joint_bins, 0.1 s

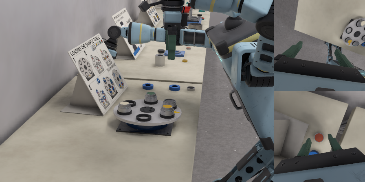R joints 112 48 -80 41 94 -73 -32, 679 -523 58, 32 13 -94, 38 -92 0, 57. L joints 26 130 25 95 133 -104 20, 386 418 384, 0 0 -100, 0 -100 0, 110. Torso joints 386. Base. Camera 468 1754 688, 1 -95 -31, -100 -2 2

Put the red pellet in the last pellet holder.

125 127 129 127 128 131 127 133 128 128 128 128 128 128 128 255 128 128 128 128
